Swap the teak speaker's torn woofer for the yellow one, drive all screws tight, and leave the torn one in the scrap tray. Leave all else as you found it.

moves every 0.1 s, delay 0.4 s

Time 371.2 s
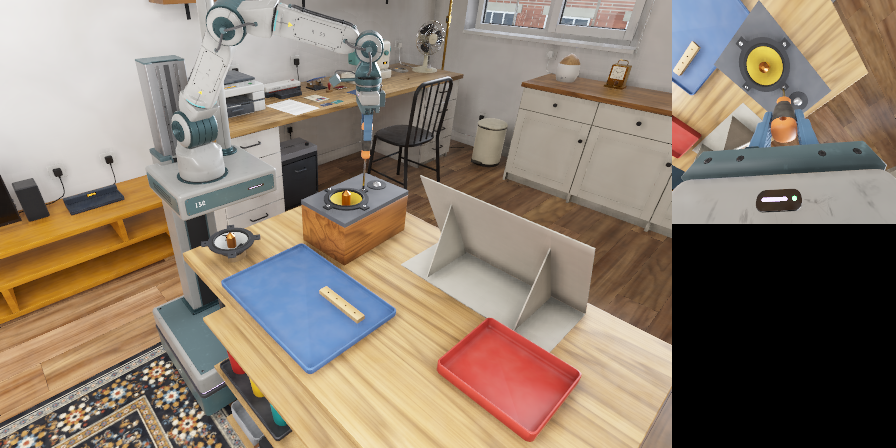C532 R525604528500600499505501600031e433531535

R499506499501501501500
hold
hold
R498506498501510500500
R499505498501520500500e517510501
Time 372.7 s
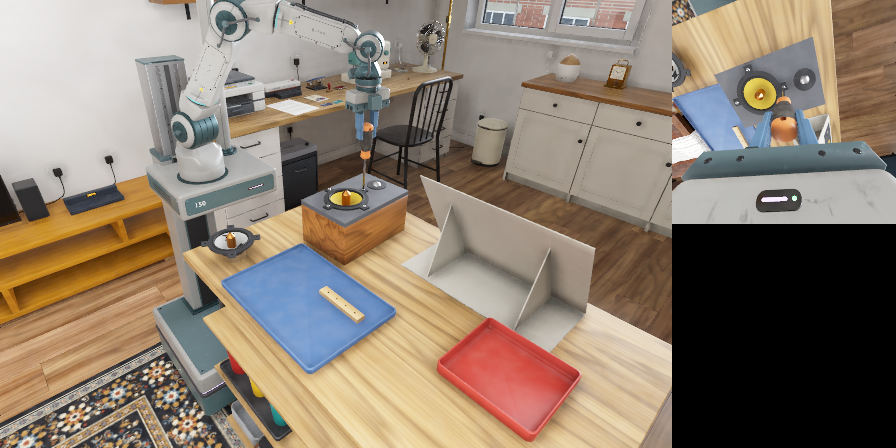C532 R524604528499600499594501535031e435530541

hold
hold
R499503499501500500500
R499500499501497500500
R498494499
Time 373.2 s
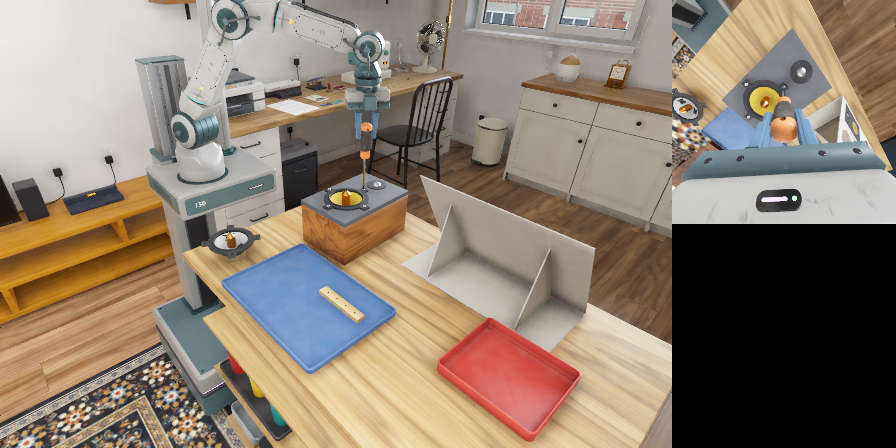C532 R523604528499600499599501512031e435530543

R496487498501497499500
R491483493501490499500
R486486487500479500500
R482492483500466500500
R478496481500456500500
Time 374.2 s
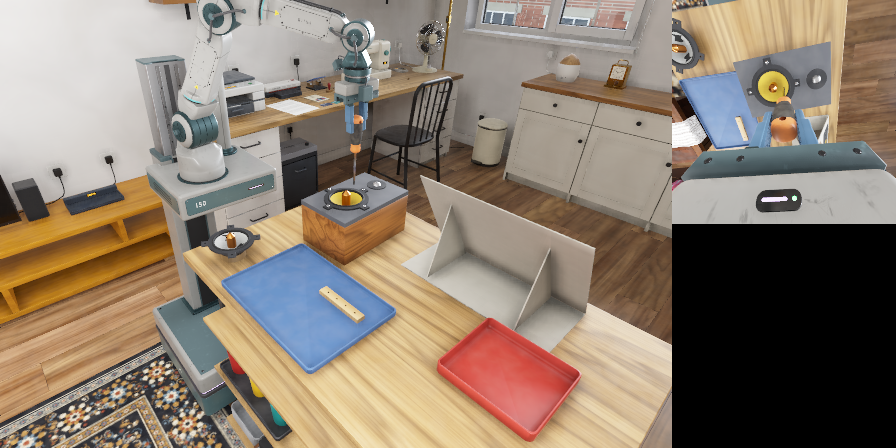C532 R514597519499600499568501573031e425526540

R480500482501451500500
R483503486500451500500
R485507489500451500500
R488508491500451500500
R491510492500453500500
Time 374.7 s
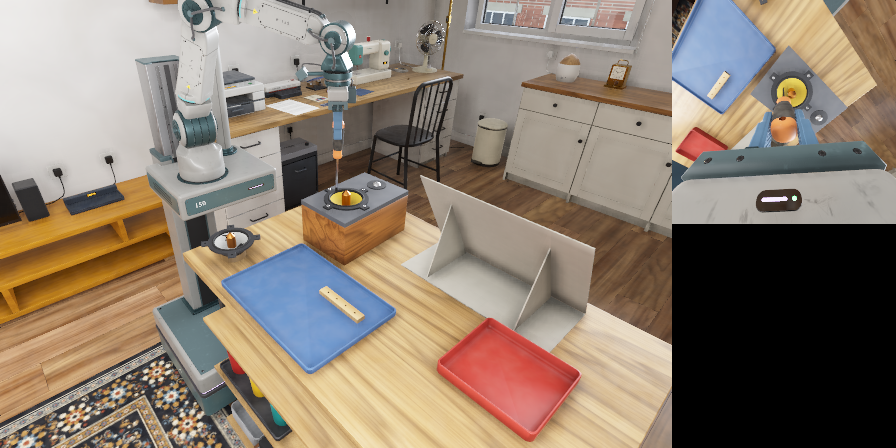C532 R503597509500600499483501598031e416524535

R495510495500462500500
R497509498500473500500
R498506499500485500500
hold
hold
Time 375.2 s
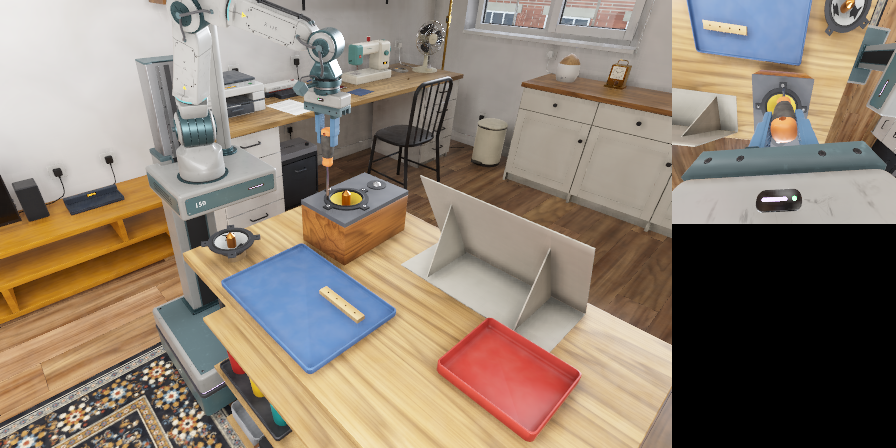C532 R498601505501600499414501551031e412525531

hold
R500503499
R501505499
R500506499
R498505499
R498505499
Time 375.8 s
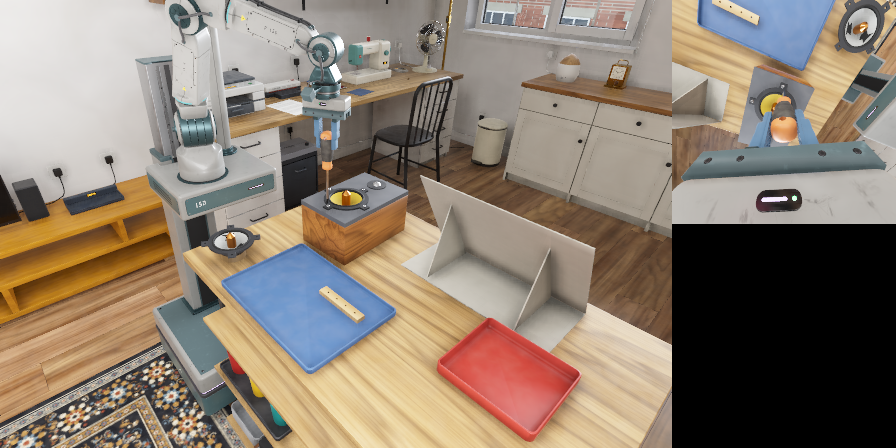C532 R498603505501600499408501539031e412525530

R499505500501501499500
R499504499501508499500
R499505499501518500500
R499505499501529500500
R499505499501538500500
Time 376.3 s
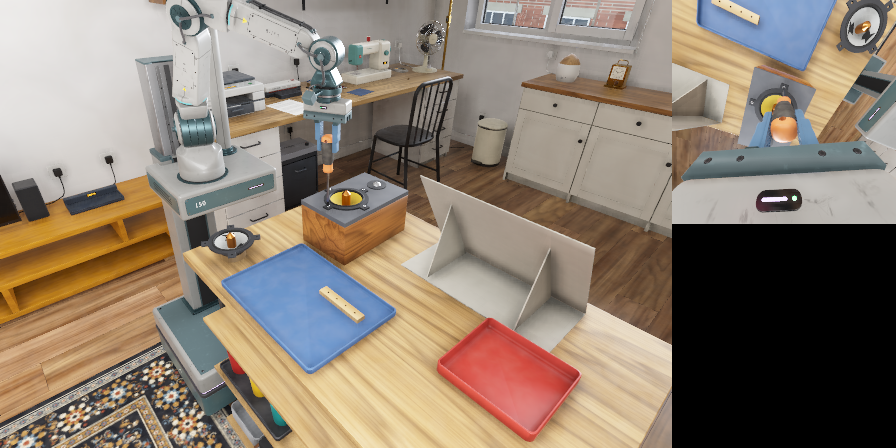C532 R499604505501600499409501541031e412525529

R499505499501542500500
R499505499501543500500
R499506499501543500500
R499506499502543500500
R499506499502543500500
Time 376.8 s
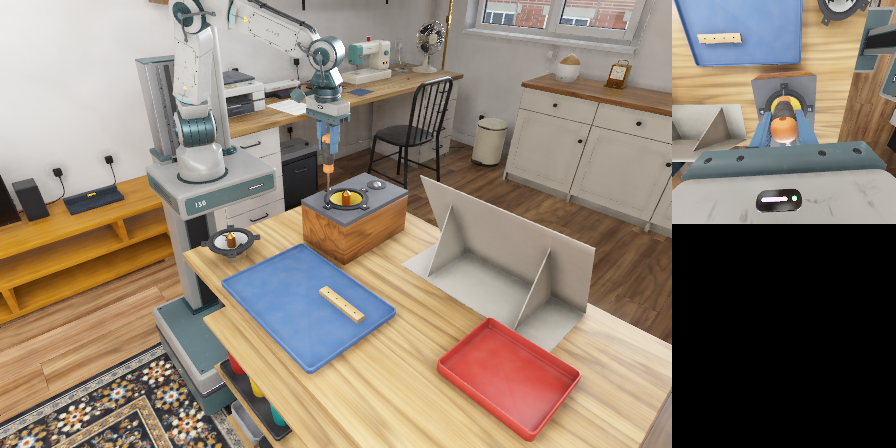C532 R499604504501600498444502583031e414524533

R499505499502542500500
R499506499502535500500
R499506499502526500500
R499506499502516500500
hold
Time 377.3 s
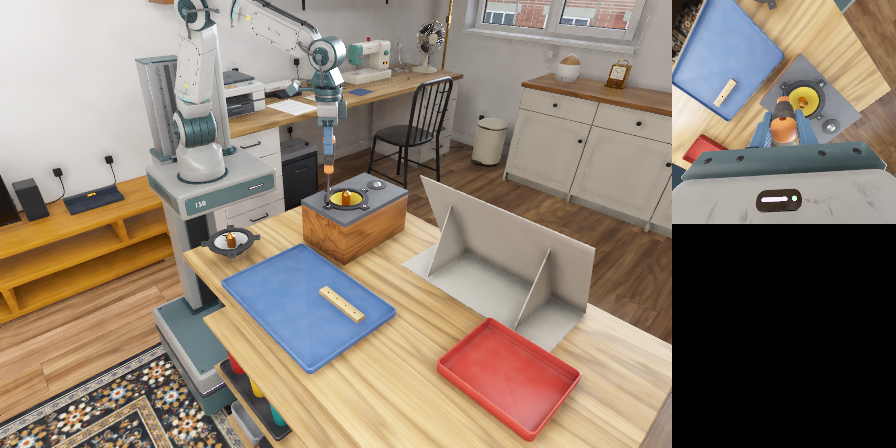C532 R498604504500600497518503598031e416524537

hold
R499505499502509500500
R499505498502518500500
R498505498502527500500
R498505499502532499500
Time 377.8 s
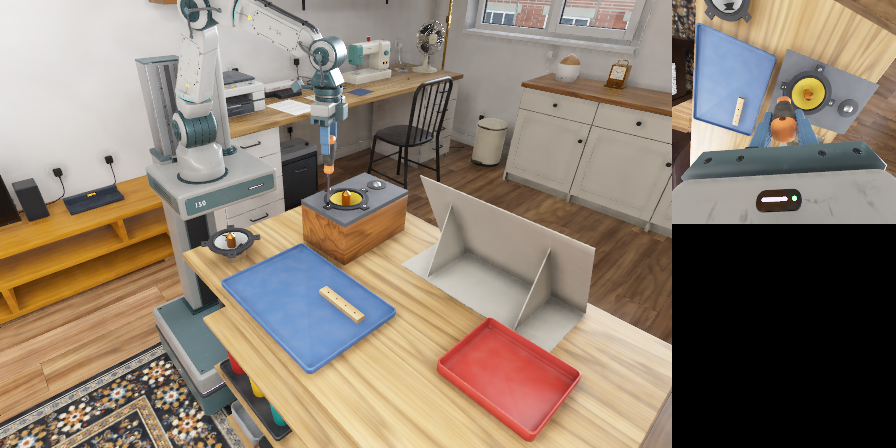C532 R498604503499600498540503592031e417524537

R498505499502529499500
R499505499502522500500
R499505499502514500500
hold
hold
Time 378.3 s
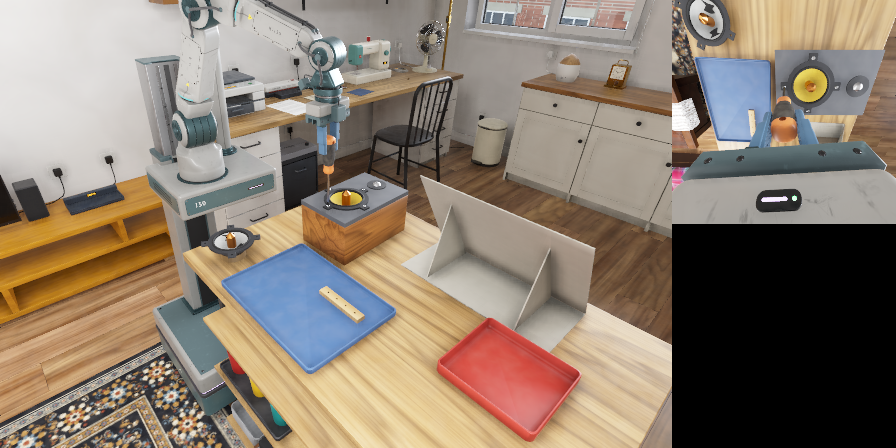C532 R498604503499600499574502568031e417523539

R499504499501500500500
R499501499501498500500
R501495499501498500500
R504489499501497499500
R509489500501489499500e514507492
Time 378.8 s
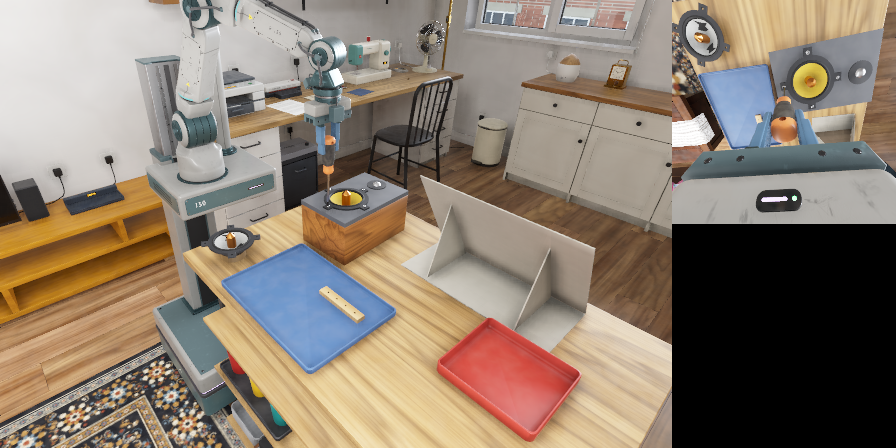C532 R498604503499600499579502561031e418523539

R512496499500478500500
R515501498500465500500
R515501499500454500500
R514501499500450500500
R514501499500449500500
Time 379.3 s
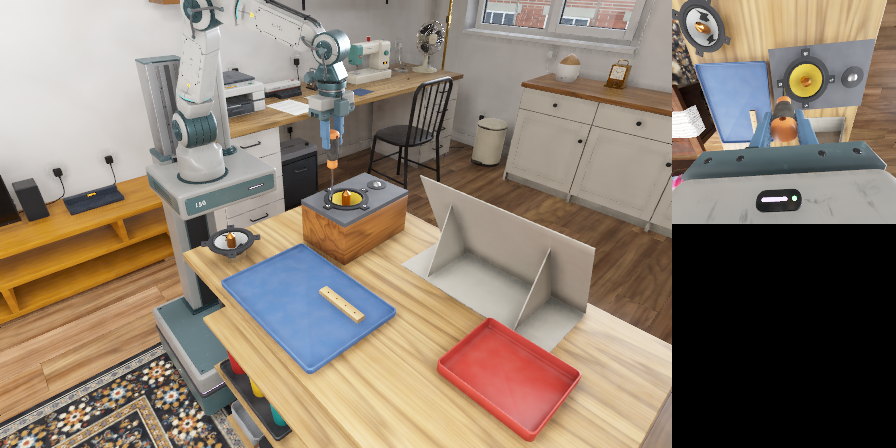C532 R503601503499600500561501579031e419525536

R514501500500449500500
R513501500500449499500
R512501499500449499500
R512501499500449500500
R511501500500449500500
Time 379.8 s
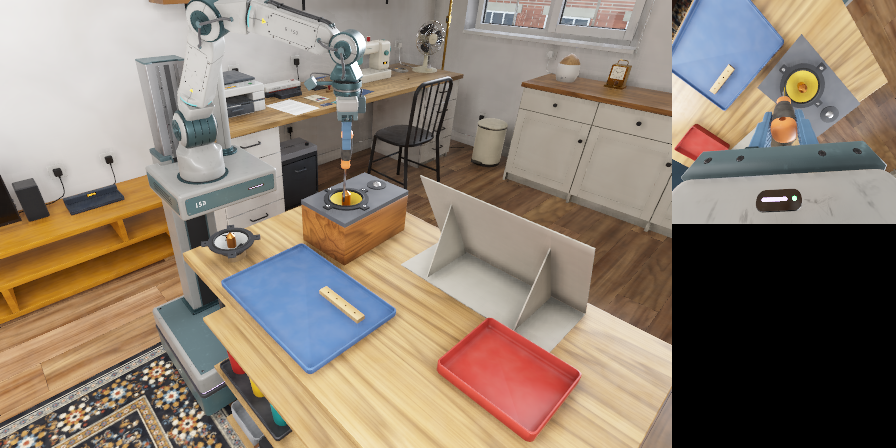C532 R511601503499600499480501598031e424530528

R509501500500449500500e521519487
R507501499500449500500
R507502498501449499500
R505503499501449499500
R503504500500451500500
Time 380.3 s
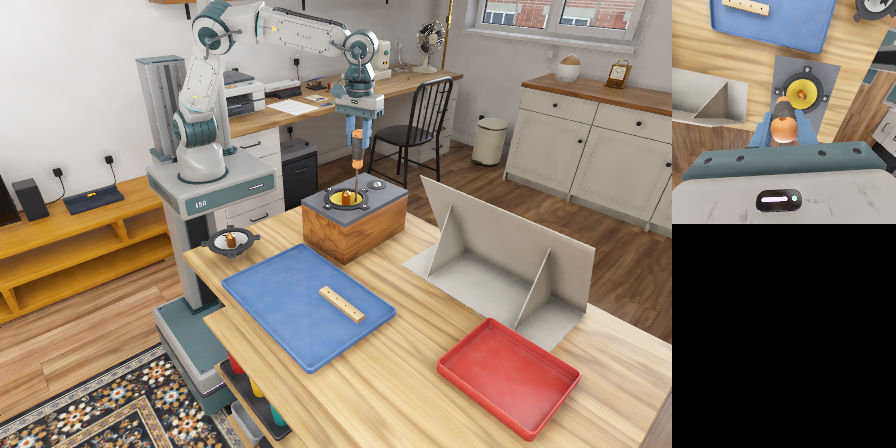C532 R519601504500600499408501539031e428536520

R502505500500460500500
R502504500500471499500
R500503499500484499500
R498501499
hold
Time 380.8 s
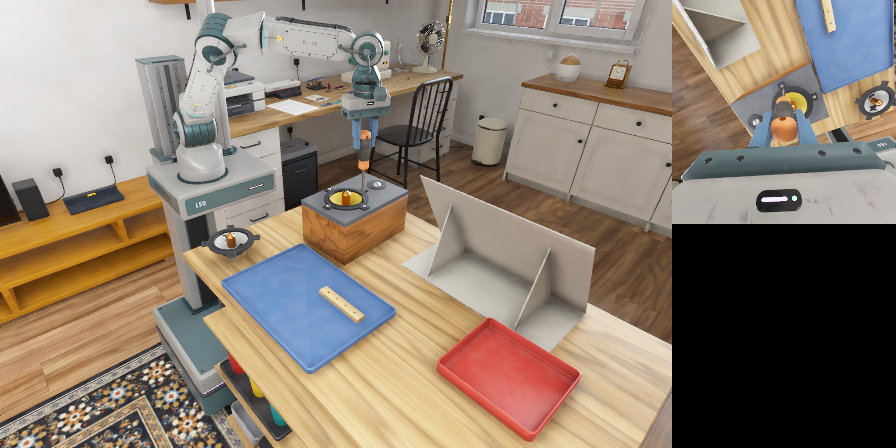C532 R523602504501600500412501452031e430542514

hold
hold
R498503500500500501500
R498505500
R498505499
R498505499
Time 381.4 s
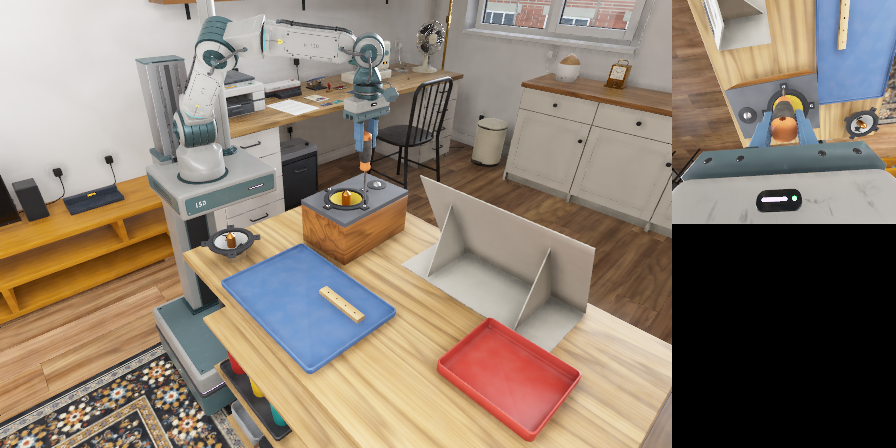C532 R523602504501600500420501440031e430542513

R498505499
R498506499500501500500
R498506499500509500500
R498507499501518501500
R499507499501529501500
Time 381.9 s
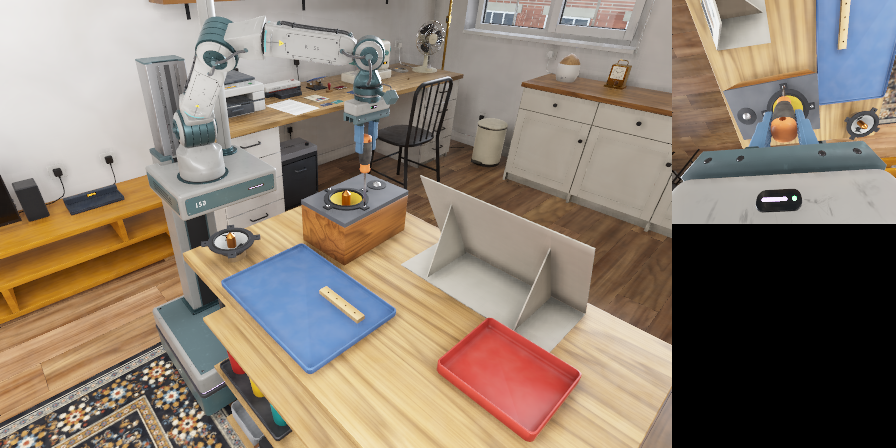C532 R523604505501600500420501440031e430543513

R499507499501538501500
R499507499501542501500
R499506499500543501500e520505511
R499506499500543502500
R499506498501543502500
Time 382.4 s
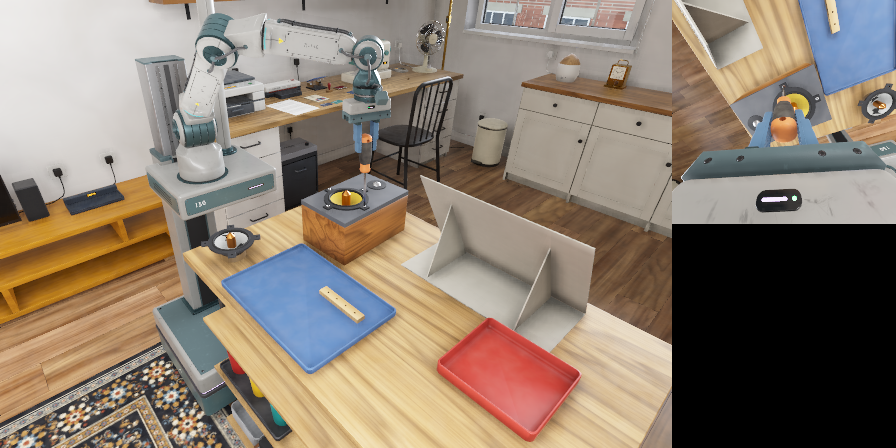C532 R523604504502600500403502477032e431541516

R499506498501542501500
R498506499501541501500
R498506499501534502500
R499506499501524502500
R498506500501513502500
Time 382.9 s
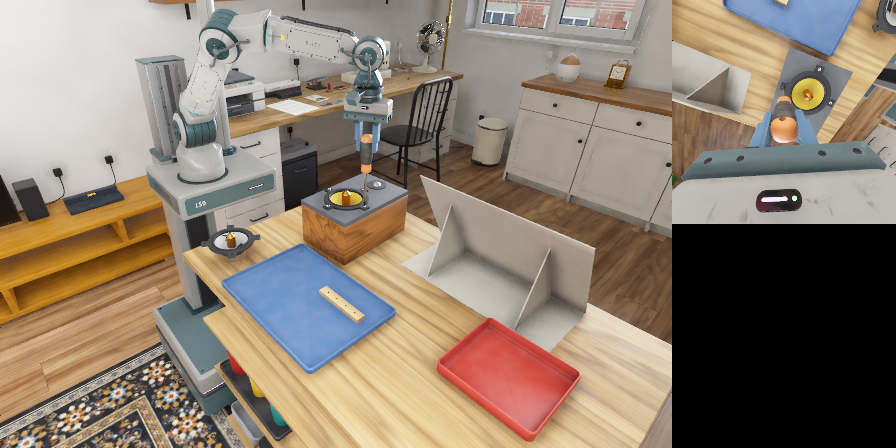C532 R524604504502600499416502554031e432539520

hold
hold
hold
R498506498501506502500
R499506498501512502500
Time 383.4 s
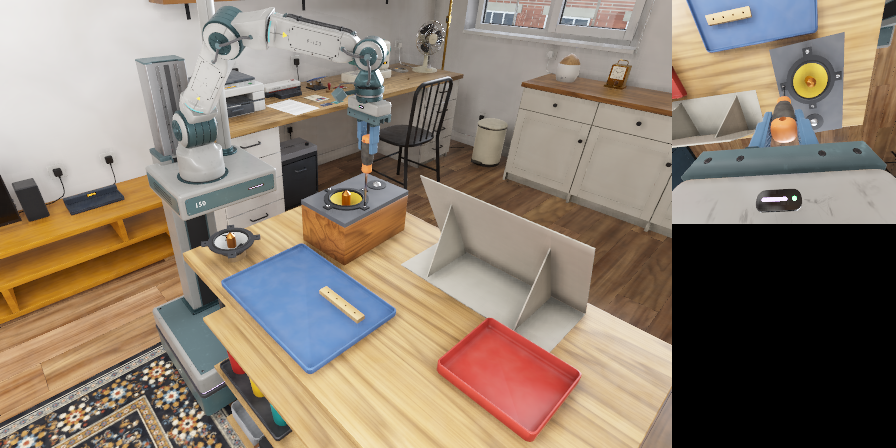C532 R524604504501600498442503581031e433537523

R499506498501519501500
R498506498501524501500
R498506498501526501500
R498506498501526501500
R498506498501527501500
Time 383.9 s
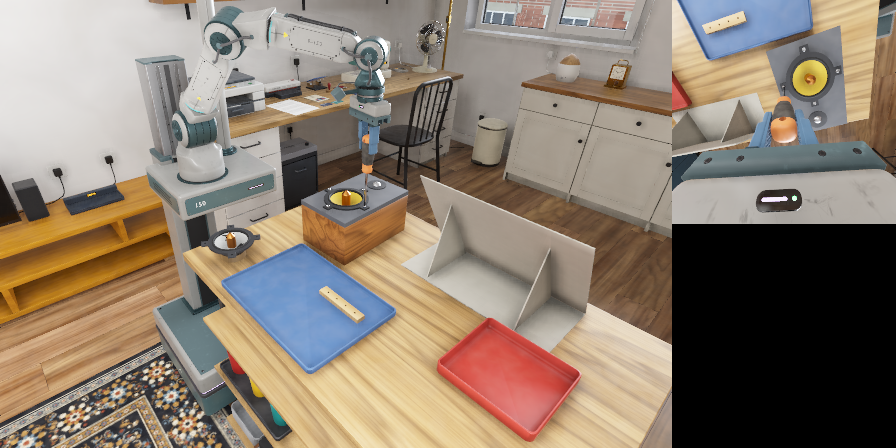C532 R524604503501600498457502590031e434538524

R498506498501527501500
R498506498501527501500
R498506499501527501500
R498506499501526501500
R498506499501526501500
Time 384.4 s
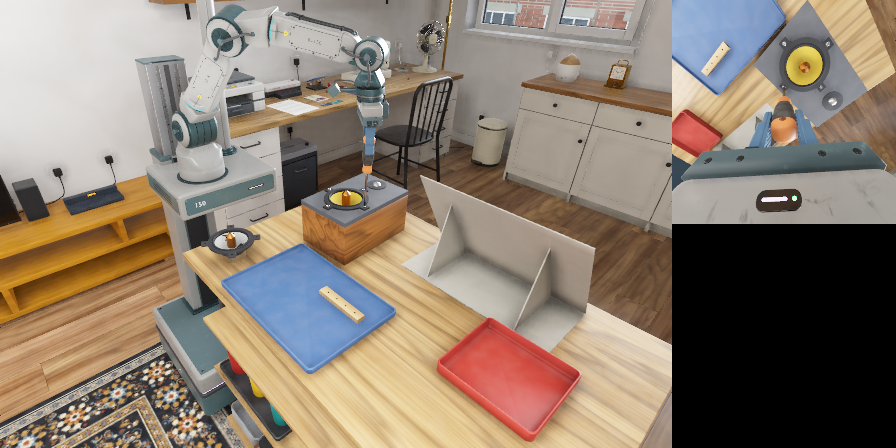C532 R524604503500600498505502600031e435537527

R498506499501527501500
R498505499501527501500
R497506498501526501500
R497506499501525501500
R497506499501521501500
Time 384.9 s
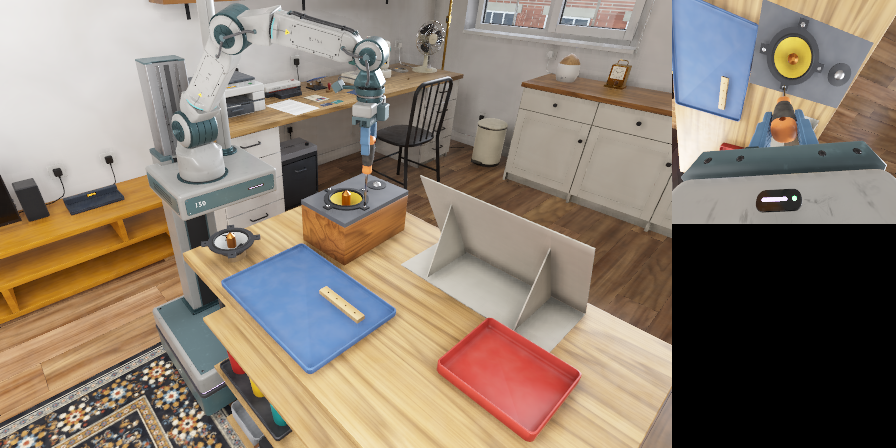C532 R523604502500600498552501585031e436536530

R498506499501515501500
R498505499501509501500
hold
hold
R498506499501505501500
